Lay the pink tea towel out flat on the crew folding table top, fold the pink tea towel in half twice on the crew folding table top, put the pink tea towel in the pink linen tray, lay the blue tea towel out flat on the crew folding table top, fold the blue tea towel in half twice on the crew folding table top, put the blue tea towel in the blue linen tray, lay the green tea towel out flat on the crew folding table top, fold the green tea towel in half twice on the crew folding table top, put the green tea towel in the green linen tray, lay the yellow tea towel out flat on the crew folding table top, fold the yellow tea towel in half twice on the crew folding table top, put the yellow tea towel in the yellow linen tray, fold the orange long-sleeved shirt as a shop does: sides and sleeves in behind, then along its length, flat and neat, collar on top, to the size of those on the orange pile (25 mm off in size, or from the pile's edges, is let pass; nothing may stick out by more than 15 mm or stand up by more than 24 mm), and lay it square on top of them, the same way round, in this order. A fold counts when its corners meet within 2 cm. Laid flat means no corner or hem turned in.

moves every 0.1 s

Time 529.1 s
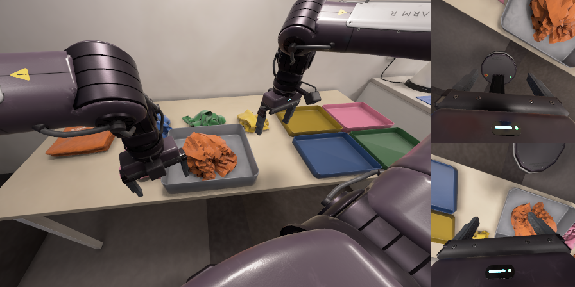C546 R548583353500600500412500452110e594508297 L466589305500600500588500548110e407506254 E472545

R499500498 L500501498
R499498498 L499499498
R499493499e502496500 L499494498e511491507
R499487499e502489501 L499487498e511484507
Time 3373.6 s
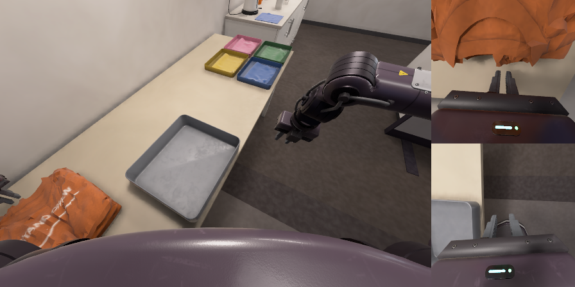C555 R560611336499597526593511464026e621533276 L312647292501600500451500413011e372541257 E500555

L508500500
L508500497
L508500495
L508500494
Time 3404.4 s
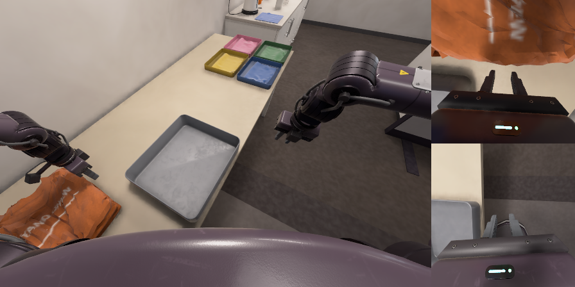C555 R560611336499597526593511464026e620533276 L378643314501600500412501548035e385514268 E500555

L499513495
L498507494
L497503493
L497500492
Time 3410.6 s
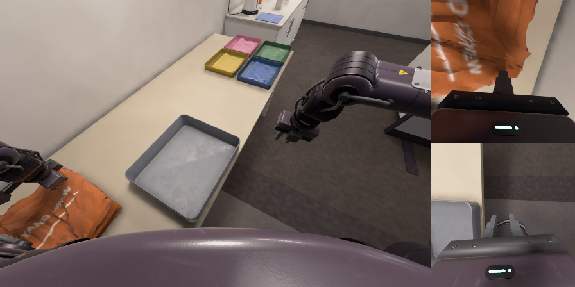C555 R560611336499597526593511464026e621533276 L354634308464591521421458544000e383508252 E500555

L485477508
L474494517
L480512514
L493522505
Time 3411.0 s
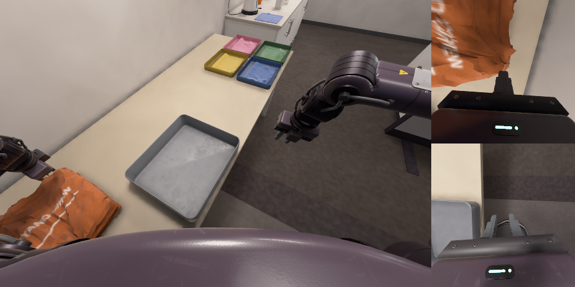C555 R560611336498596526593511464026e620533277 L346628313463591521421458544000e382509253 E500555

L500525499
L501524498
L501524499
L501523500e494516507
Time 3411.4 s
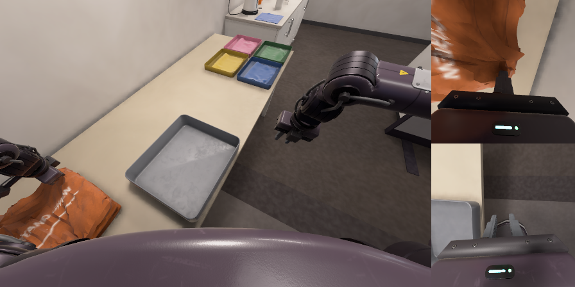C555 R560611336499596526593511464026e620533276 L346641313464591520421458544000e378517255 E500555

L500514500
L501502500
L501488499
L500474499
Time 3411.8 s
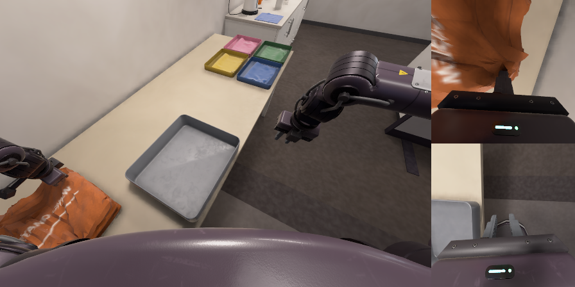C555 R560611336499597526593511464026e620533276 L346642314464591521421458544000e378518256 E500555

L500465499
L501466498
L501479498
L500493499
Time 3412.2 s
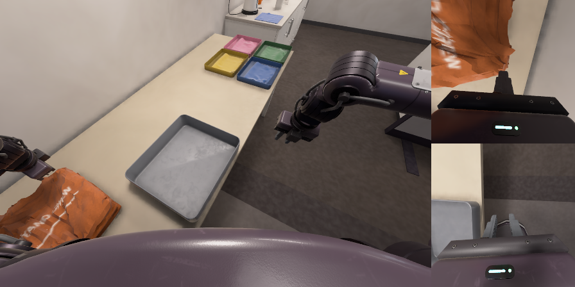C555 R560611336499596526593511464026e620533276 L346629314464591521421458544000e383508253 E500555

hold
hold
hold
hold
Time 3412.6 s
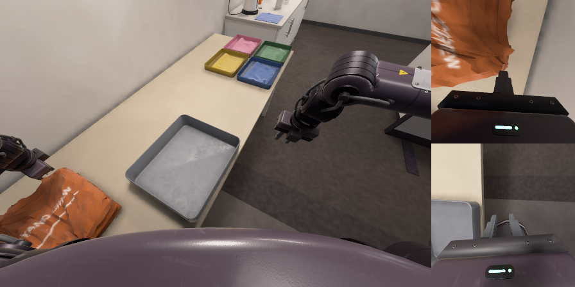C555 R560611336499597526593511464026e620533276 L346629314464591521421458544000e383508253 E500555

L504496495499500498500
L507491491498500496500
L511483485496500492500
L516477478493500488500
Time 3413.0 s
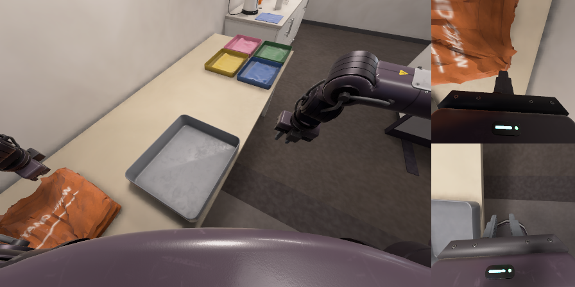C555 R560611336499597526593511464026e620533276 L348625310470594517418465546000e385504250 E500555

L518472474492500487500e512482477
L519470473492500486500e506489471
L518471473492500485500e502495471
L516474475492500486500e501499477
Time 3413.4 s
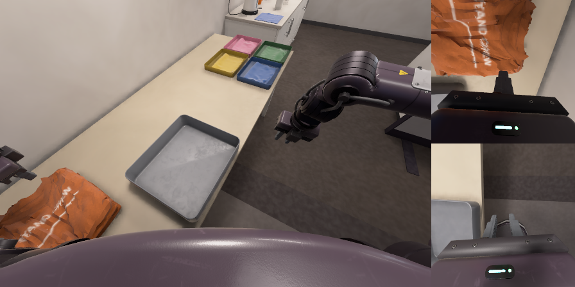C555 R560611336499596526593511464026e620533276 L356612299490599506413488548000e388499238 E500555

L512481482494500490500e503499487
L508488489496500494500
L505495495498500497500
L503499498
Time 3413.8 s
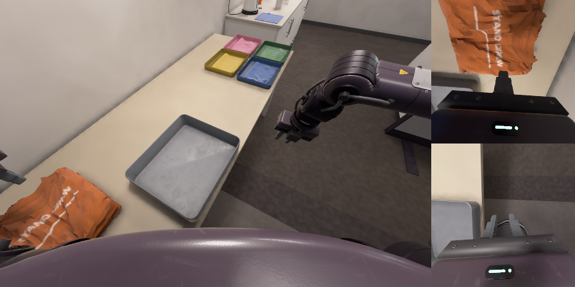C555 R560610336499597526593511464026e620533276 L359605294500600500413500549000e389498234 E500555

hold
hold
hold
hold
L504501497
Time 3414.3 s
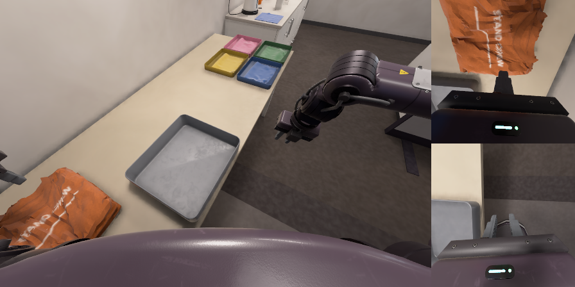C555 R560610336499596526593511464026e620533276 L360605294501600500413500549000e390498234 E500555

L510501494e498502491
L518501489e498504483
L525502484e499506477
L529501482e500506475
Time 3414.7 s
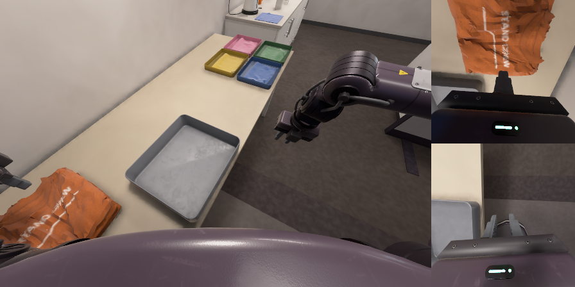C555 R560611336499597526593511464026e620533276 L367606290501600500413500549000e389500227 E500555

L529499483e500507477
L521500488e499507483
L513501493e499506491
L506501497e499503497
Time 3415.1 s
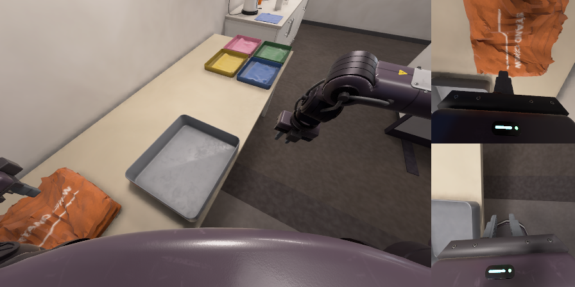C555 R560611336499596526593511464026e620533277 L375606286500600501413500549000e388503219 E500555

hold
hold
hold
L504501499500497500500
